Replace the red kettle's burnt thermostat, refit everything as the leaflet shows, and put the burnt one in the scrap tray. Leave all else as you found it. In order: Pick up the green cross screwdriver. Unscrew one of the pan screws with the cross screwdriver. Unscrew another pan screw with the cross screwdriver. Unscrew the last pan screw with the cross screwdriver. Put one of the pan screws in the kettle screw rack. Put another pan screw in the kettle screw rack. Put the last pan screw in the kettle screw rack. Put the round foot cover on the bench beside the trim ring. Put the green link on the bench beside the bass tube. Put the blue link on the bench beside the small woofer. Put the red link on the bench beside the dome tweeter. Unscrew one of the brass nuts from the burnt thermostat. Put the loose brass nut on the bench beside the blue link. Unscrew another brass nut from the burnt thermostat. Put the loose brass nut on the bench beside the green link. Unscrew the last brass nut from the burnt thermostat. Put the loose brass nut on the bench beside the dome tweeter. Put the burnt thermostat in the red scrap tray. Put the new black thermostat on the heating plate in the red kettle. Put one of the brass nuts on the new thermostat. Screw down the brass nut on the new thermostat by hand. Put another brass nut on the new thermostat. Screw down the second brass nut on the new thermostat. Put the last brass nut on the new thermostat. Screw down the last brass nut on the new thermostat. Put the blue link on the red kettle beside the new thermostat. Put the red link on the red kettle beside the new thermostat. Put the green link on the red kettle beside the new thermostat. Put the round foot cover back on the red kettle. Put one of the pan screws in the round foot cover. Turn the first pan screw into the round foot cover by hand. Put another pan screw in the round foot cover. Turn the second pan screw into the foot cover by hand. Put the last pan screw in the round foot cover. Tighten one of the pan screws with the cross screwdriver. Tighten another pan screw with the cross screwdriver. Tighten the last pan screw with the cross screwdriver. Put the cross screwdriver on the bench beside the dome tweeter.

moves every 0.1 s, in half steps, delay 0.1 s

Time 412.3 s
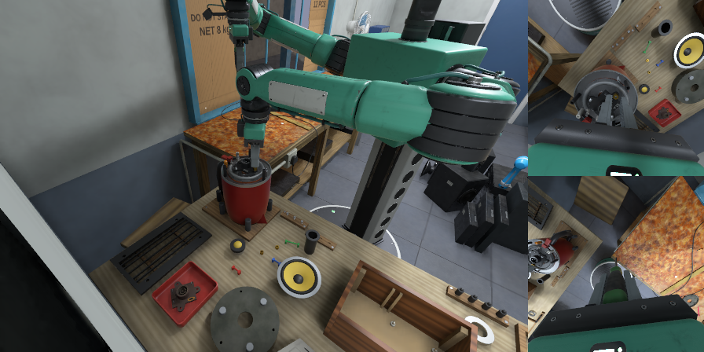C537 R486549470500600500477500597029e501521557 L503591388500600499514499401015e575529329

L503498500501400502500
L503498498500400500500
L503498498500400500500e498484507
L504498499500400500500
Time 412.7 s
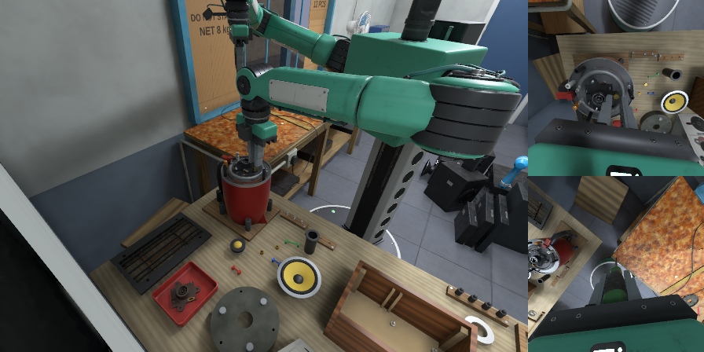C537 R486550470500600500477500597029e501521557 L503591388500600500578500438015e575526330

L503498500500400500500
L503500500500400500500
L503504500500400500500
L503510500500400500500
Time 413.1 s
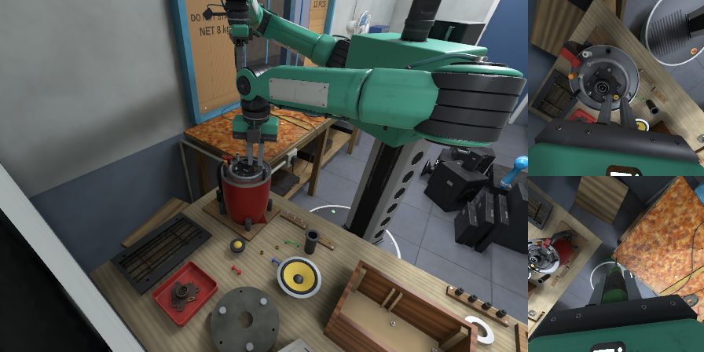C537 R486549470500600500477500597029e501521557 L503592388500600500600500509015e575524331

L502516499501406502500
L503516498501442502500
L506512498
L506506498
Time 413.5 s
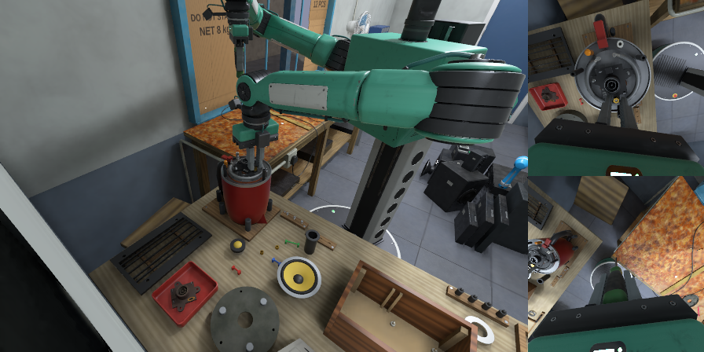C537 R486549470500600500477500597029e501521557 L503595388500600500586500552015e575524331

L503502498500500500485
hold
hold
hold
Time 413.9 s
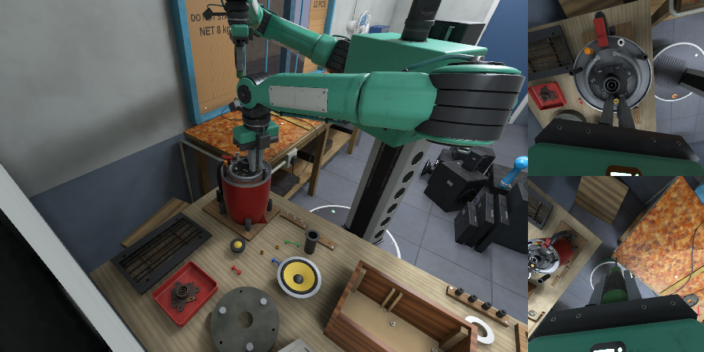C537 R486549470500600500477500597029e501521557 L503596388500600500586500552009e575524331

L503498500500508500500
L503498500500544500500
L503498500500580500500
L504498502500596500500e497510500
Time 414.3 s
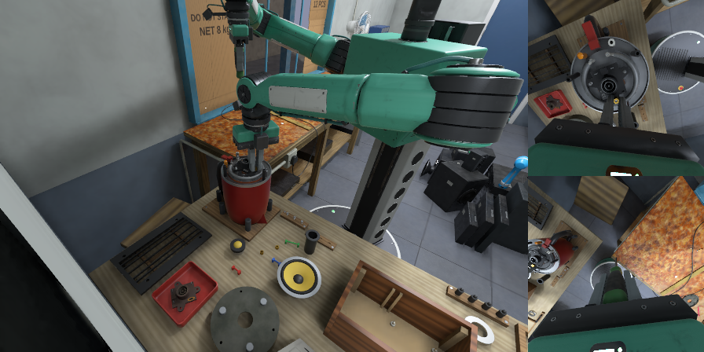C537 R485550470500600500477500597029e501521557 L503596388500600500598500522009e575526330

L504498502500600500500
L504498502500600500500
L504498499500600500500
L504498499500602500500
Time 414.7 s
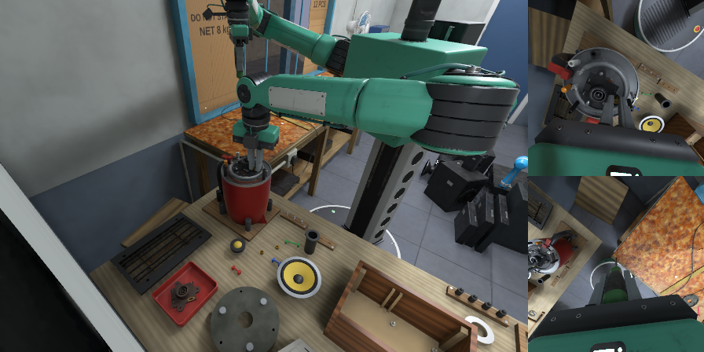C537 R485550470500600500477500597029e501521557 L503596388500600500586500449009e575528330

L504498499500600500500
L504498499500600500500
L504496499500600500500
L504496499500600500500e496510501
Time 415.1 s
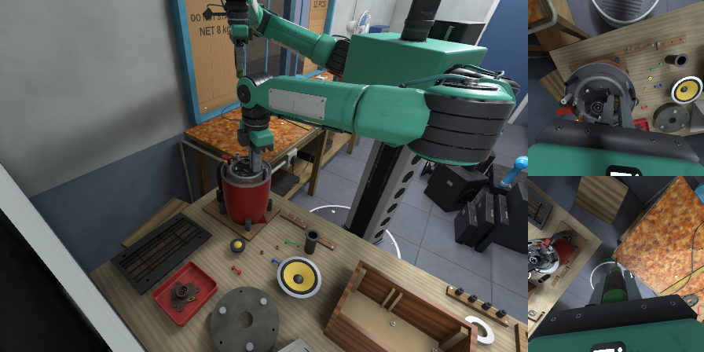C537 R485550470500600500477500597029e501521557 L503596388499600500527500404009e575531329

L504496499500600500500
L503496500500600500500
L503496500499600498500
L504496499499600498500
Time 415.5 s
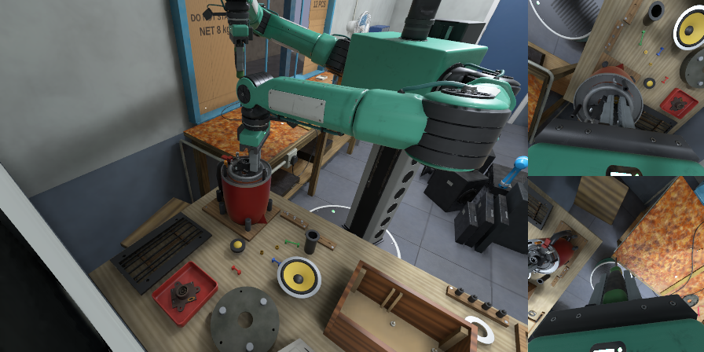C537 R486550470500600500477500597029e501521557 L502596388500600500453500412009e574533329

L504496499500598500500e498506501
L504498499500600500500
L504498499500602500500
L504498499500600500500
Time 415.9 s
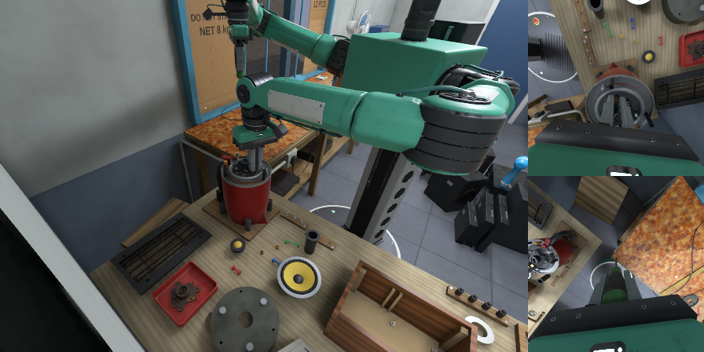C537 R486549470500600500477500597029e501521557 L503596388500600500405500468009e574535329

L504498499500600500500
L503498498500600500500
L503498498500594500500e498502501
L503498498500558500500
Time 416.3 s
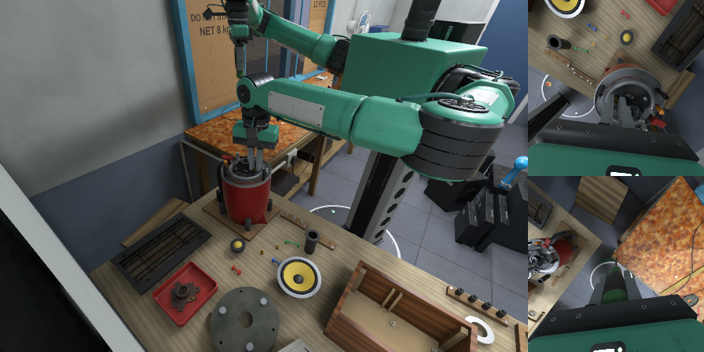C537 R486549470500600500477500597029e501521557 L503596388500600500409500541009e574536328

L503498500500520500500
hold
hold
hold
hold
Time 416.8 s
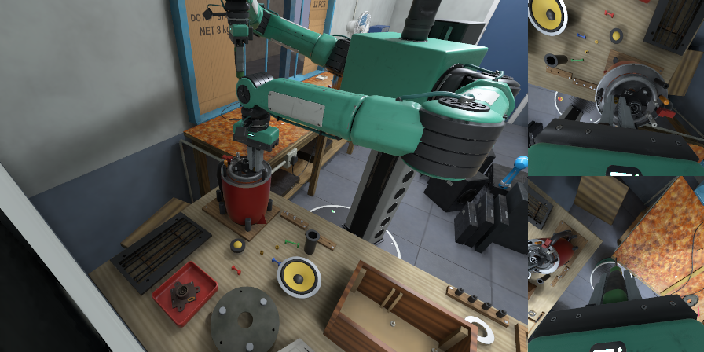C537 R486549470500600500477500597029e501521557 L503596388500600500413500549009e574536329

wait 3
L503498500500500500514
L503498500500500500503
L503492500
L503482500
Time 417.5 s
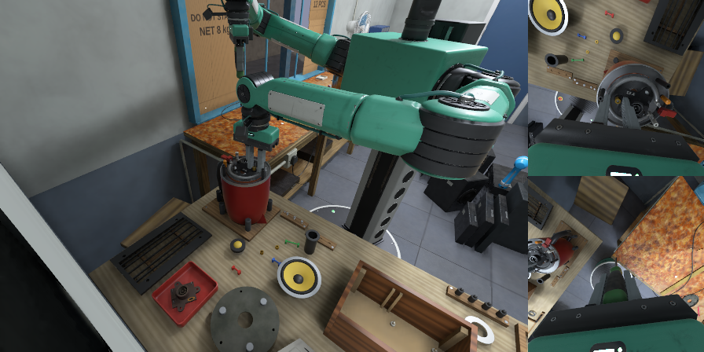C537 R486549470500600500477500597029e501521557 L503595388500600500413500549012e574535329

L503476500501480502500
L503478500501442502500
L503486498500418500503
L503494498500410500500
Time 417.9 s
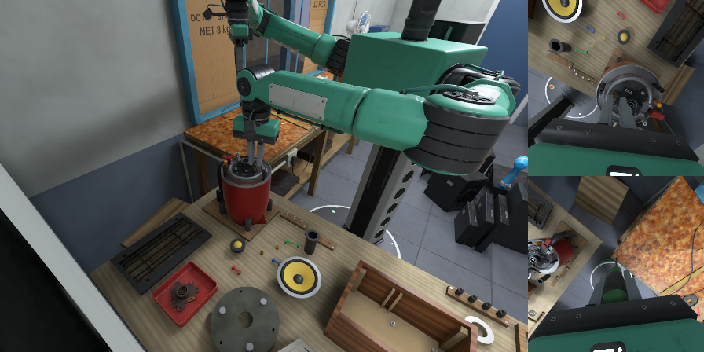C537 R486549470500600500477500597029e501521557 L503591388500600500401500514015e575533329

L502502499500408500500
L502510499500408500500
L503516500500430500500e498500501
L504518499500466500500
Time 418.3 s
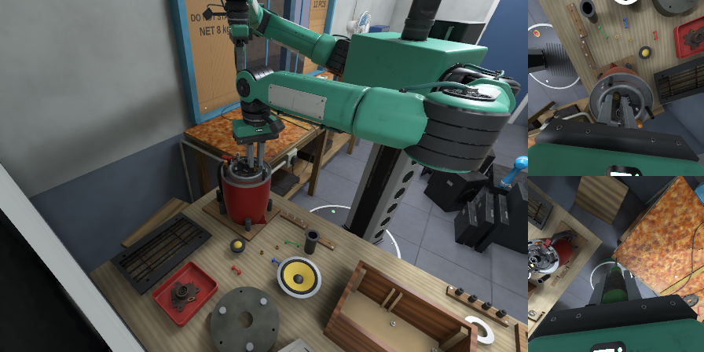C537 R486549470500600500477500597029e501521557 L503593388500600500412500452015e574533329

L504512499
L503506500
L503500500501500502485
hold
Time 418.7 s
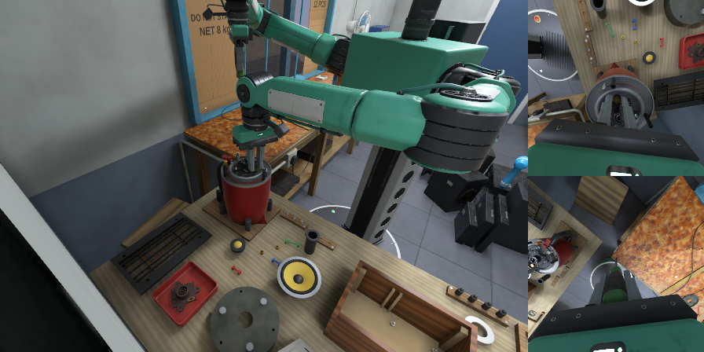C537 R486550470500600500477500597029e501521557 L503595388500600500414500448013e574533329

hold
hold
L503498500500526500500
L503500500500570500500
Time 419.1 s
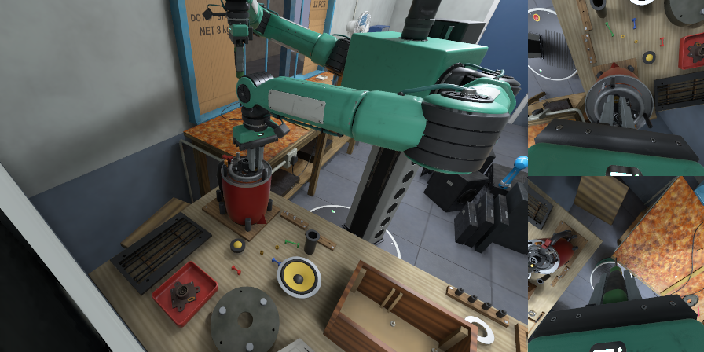C537 R486549470500600500477500597029e501521557 L503595388500600500411500455009e574534329

L503500500500600500500
L504498502500608500500
L504500502500610500500
L503500500500612500500
